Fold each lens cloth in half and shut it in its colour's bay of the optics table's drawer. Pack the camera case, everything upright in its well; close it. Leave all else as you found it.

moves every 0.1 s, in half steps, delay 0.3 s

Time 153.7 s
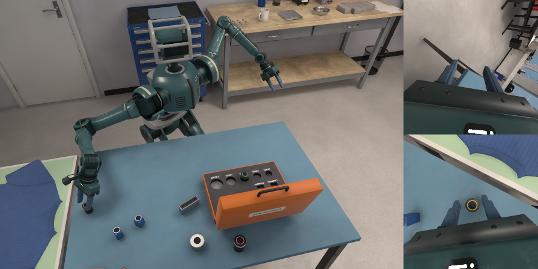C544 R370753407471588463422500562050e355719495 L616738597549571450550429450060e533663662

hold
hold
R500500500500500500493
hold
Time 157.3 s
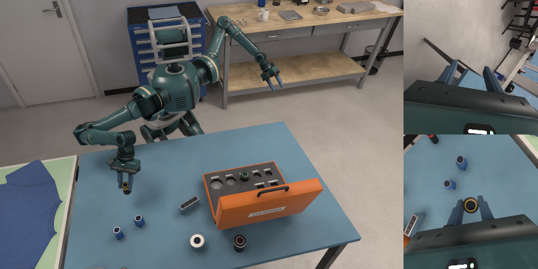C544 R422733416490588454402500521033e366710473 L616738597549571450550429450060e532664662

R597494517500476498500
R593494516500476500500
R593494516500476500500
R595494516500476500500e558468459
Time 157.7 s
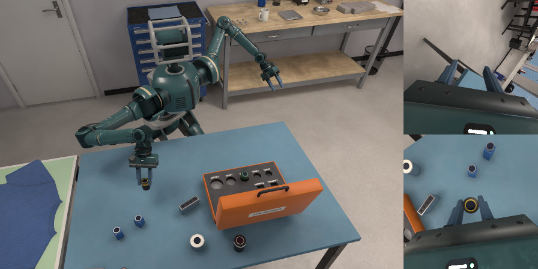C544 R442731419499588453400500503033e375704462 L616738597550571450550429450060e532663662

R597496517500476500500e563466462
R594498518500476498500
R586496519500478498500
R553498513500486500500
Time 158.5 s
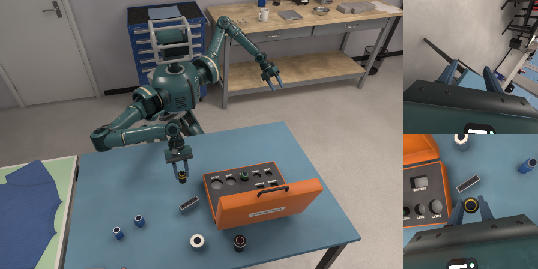C544 R477730426512588455404499473033e397694449 L616738597549571450550429450060e532663662

hold
R537500508500490500500
R577502515500482500500
R598500519500478500500
R596500521500478498500e576478485
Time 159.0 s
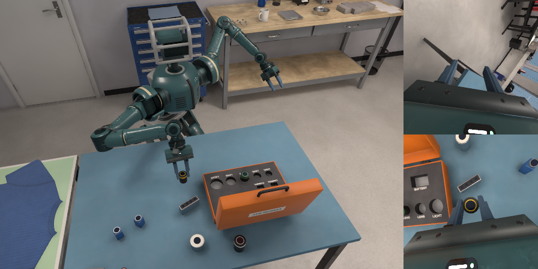C544 R478730426513588455404500473033e399694448 L616738597549571450550429450060e532663662

R594500520498476498500
R594500518498476500500
R596500521500478500500
R596498521500478498500
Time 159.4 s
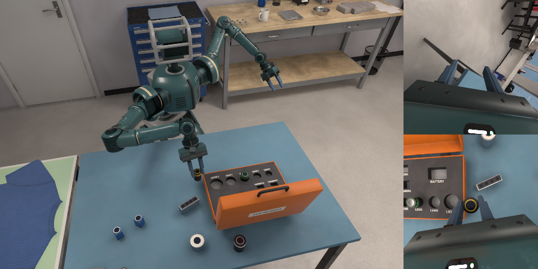C544 R498730430520588458409500458033e415690445 L616738597550571450550429450060e532663662

R596498521500476498500
R594500520500476500500
R594502520500478500500
R592502522498478498500e573496514
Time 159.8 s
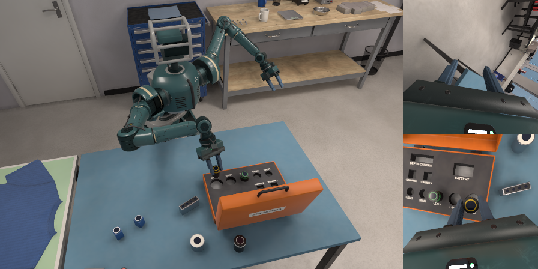C544 R519730434527588462418500443033e432688444 L616738597549571450550429450060e532663662

R590500519498478498500e570496518
R590498518500478498500
R590498518500476498500
R586502519500478500500
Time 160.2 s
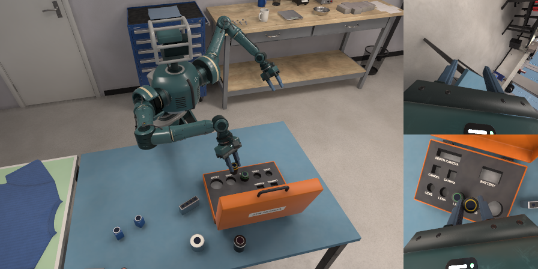C544 R539730438533588467429500430033e448688447 L616738597550571450550429450060e532663662

R572516516498482500500
R555530511498486498500
R528536505
R506536501500498500500
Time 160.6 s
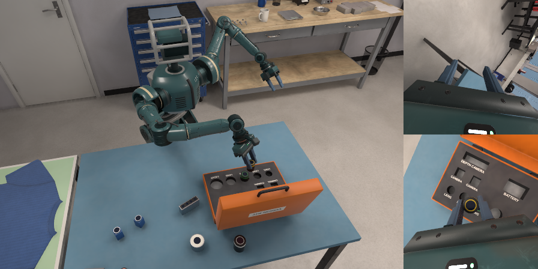C544 R558731442537589473441500419033e464690453 L616738597550571450550429450060e532663662

R500532500
R500528500
R500522500
R500518502
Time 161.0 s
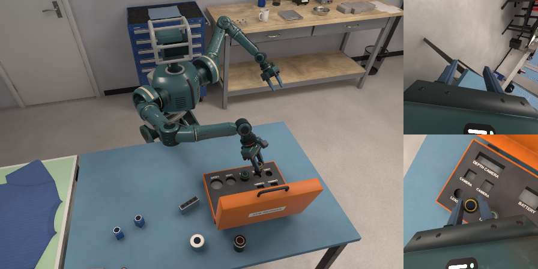C544 R563738443539588474445500417033e466694453 L616738597549571450550429450060e532663662

R500512500
R500508500
R500504500
hold
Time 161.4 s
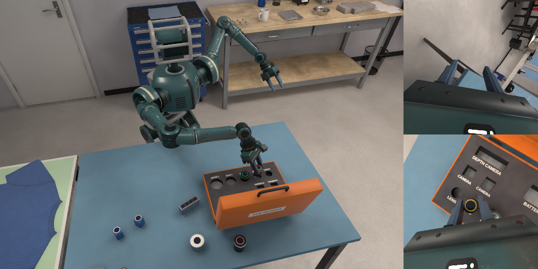C544 R563743444539588474445500417033e466696453 L616738597549571450550429450060e532663662

hold
R502498500
R504500499
R502504500
R500510502
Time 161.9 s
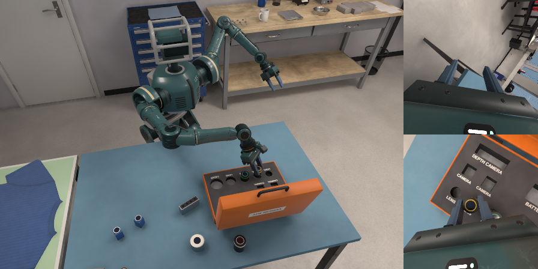C544 R563744443539588474445500417033e466696453 L616738597549571450550429450060e532663662

R498510500
R500510500
R500510500
R502512500
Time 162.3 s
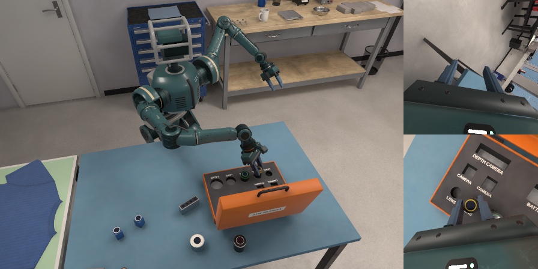C544 R563745444539588474445500417033e467697453 L616738597549571450550429450060e532663662

R502510500
R502510500
R500510500
R500510500
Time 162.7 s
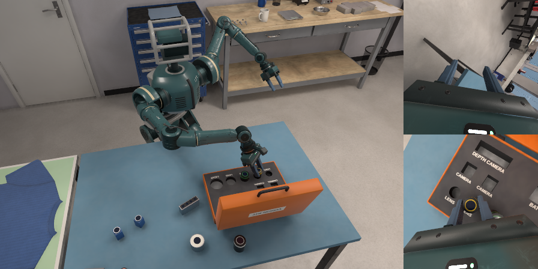C544 R564748443539588474445500417033e467698453 L616738597549571450550429450060e532663662

R500510500
R500510500
hold
hold
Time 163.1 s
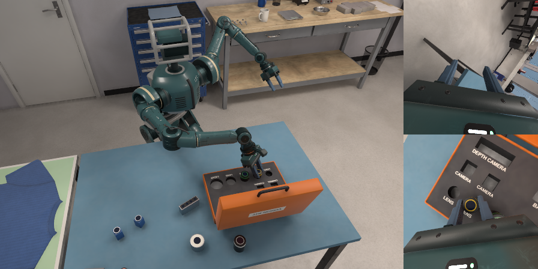C544 R564750443539588474445500417033e467699453 L616738597549571450550429450060e532663662

R500504498500500500515
R500504498500500500509
hold
hold
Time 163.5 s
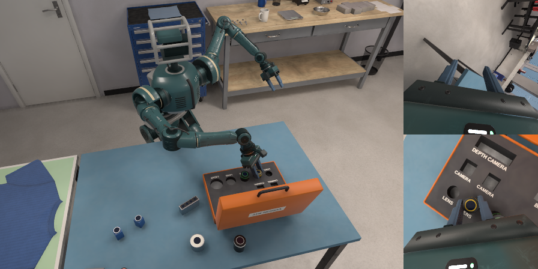C544 R564750443539588474445500417033e467699453 L616738597549571450550429450060e532663662

R500500502
hold
hold
hold
R500474500
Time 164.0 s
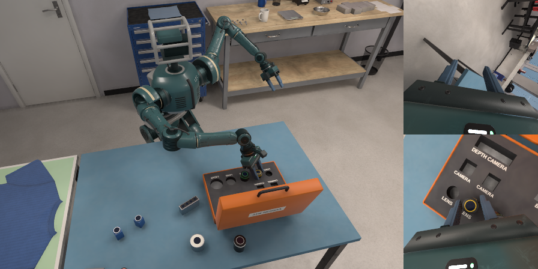C544 R564751443539588474445500417042e467700453 L616738597549571450550429450060e532663662

R500446500
R500432498
R498440498
R498464498
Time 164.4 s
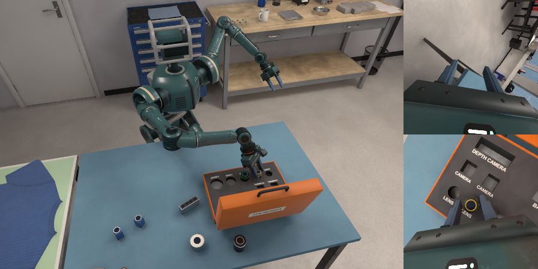C544 R564746443539588474445500417042e467697453 L616738597549571450550429450060e532663662

R498488500
R500498500
hold
R498500498500502500500
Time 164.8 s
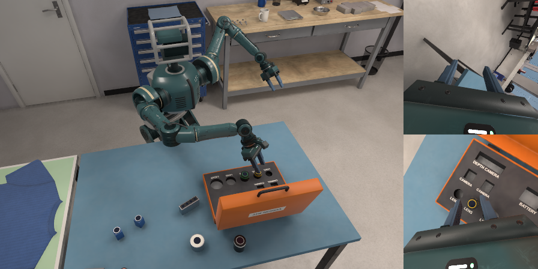C544 R563737443539588474445500417042e467694454 L616738597549571450550429450060e532663662

R482498487500506498500
R462494475498510498504
R438490461496516497500
R419490452494520497500e426484469
R412488446494522497500
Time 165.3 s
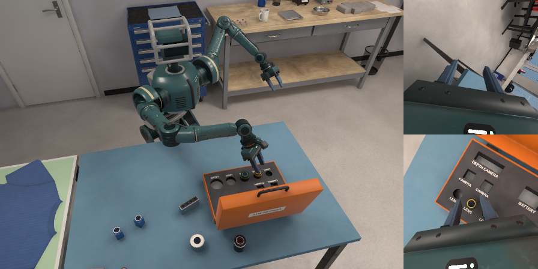C544 R561737441539588473442500418042e463693452 L616738597549571450550429450060e532663662

R412488446495522495500
R414492447496522497500
R414492447496524497500
R415490449494524497500
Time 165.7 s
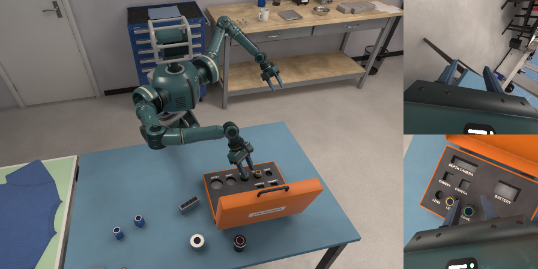C544 R544734431537586464431499428046e446691446 L616738597549571449550429450060e533663662

R417490449495522495500
R418490447497522495500
R416492447496522497504e431500500
R411490448494522497500e430500504
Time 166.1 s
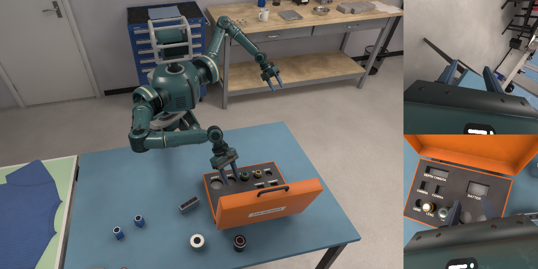C544 R525732420533583455420499440046e430691443 L616738597549571449550429450060e533663662

R411490448494522497500e432504507
R414490447494522497500
R420494444494520497500
R423498438496516499500
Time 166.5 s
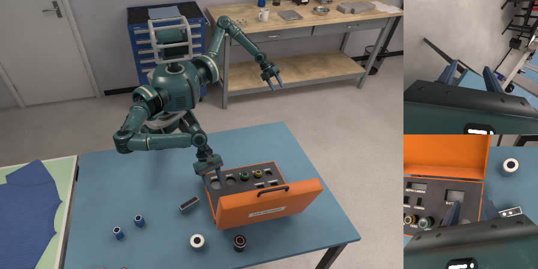C544 R507730409527580447411500454050e415692444 L616738597549571450550429450060e533663662

R424502432496514499500
R425506430494512499503
R425508430494512499500
R425506430496512499495
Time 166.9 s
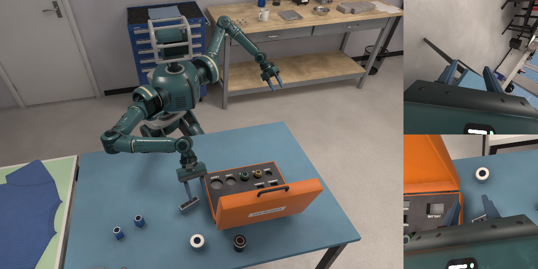C544 R490729397521578441406500466050e404695446 L616738597549571450550429450060e533663662

R424506432496512499500
R424506432494512499500
R427506431494512499500
R429504431494512499500
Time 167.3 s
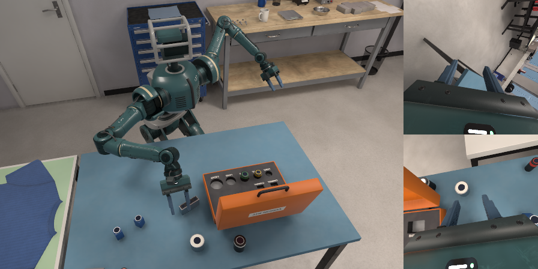C544 R473730382516576437403500475048e396698449 L616738597549571450550429450060e533663662

R431504431494512499500e491500505
R426504435494512499500e493498503
R426504437494512499500
R424504434496512499500
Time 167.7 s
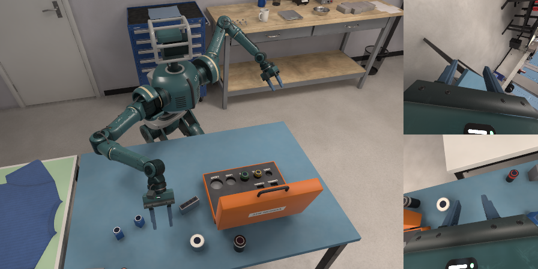C544 R458732367511573433401500483048e392699450 L616738597549571450550429450060e533663662

R426506433496512499500
R428506433494512499500
R432508436494512499500
R446524446496510499500
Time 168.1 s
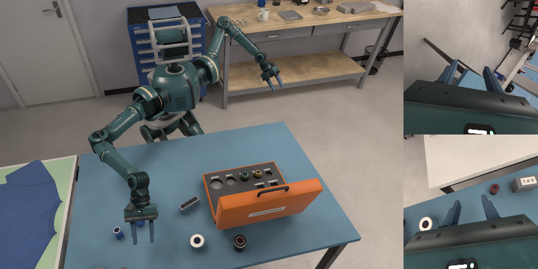C544 R441733353505571430400500492048e393700450 L616738597549571450550429450060e532663662

R464540461496506499500
R481544481
R493536495
R500518502
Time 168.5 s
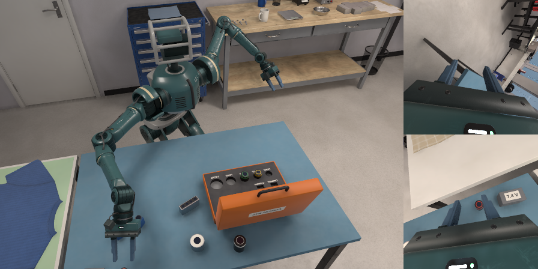C544 R429735342501569428400501500048e396701449 L616738597550571450550429450060e532663662

R500506502
hold
hold
R500510498
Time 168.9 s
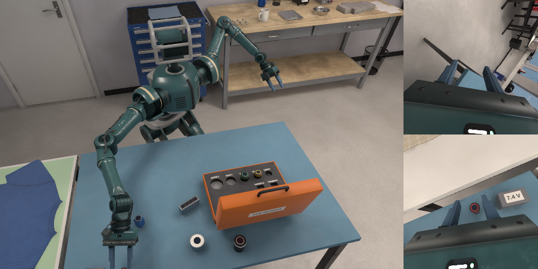C544 R427743339500568427400501500048e397703448 L616738597549571450550429450060e532663662

R500522498500500500503
R500534498
R498540500500500500496
R498542500
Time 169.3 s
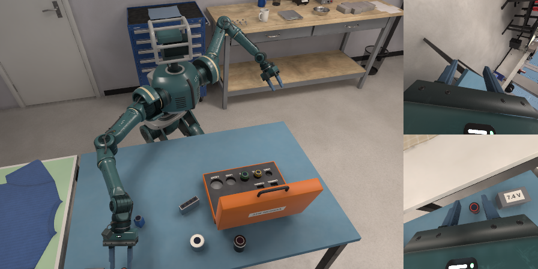C544 R426745339500568427400501501050e397703448 L616738597549571450550429450060e532663662

R498538500
R500528500e505500497
R500518502
R500508500
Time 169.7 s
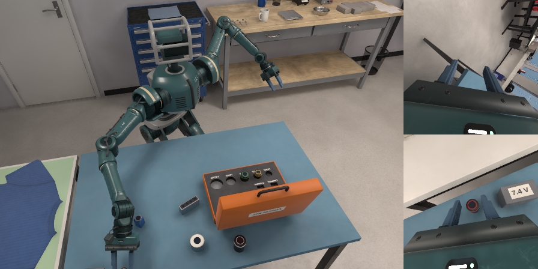C544 R426753339500568427400501501046e398706448 L616738597549571450550429450060e532663662

hold
hold
hold
R502500500500500500493
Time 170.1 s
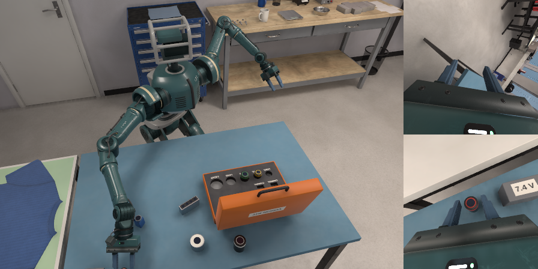C544 R426756339500568427400501501046e398706448 L616738597549571450550429450060e533663662

hold
R500500500
R500500500500500500493
hold
R500500500500500500493
